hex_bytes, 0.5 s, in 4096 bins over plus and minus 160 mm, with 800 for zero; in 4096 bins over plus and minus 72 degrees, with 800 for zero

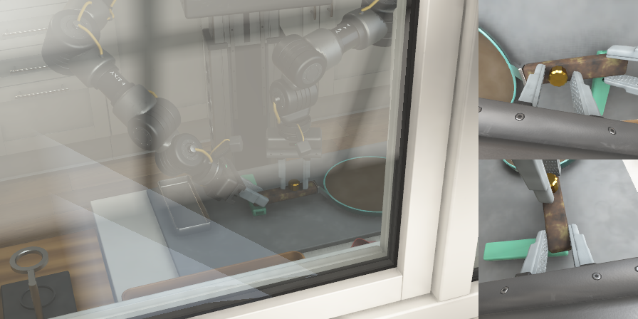R 4 944 1368, 73 64 22, 29 0 -96, 29. L 80 927 1390, 0 100 0, -100 0 7, 36. Camera 1003, -2 53 85, 100 4 0

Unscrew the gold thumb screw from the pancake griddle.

800800800800800800FEE7FB7FC7FE7FF802B54ACE
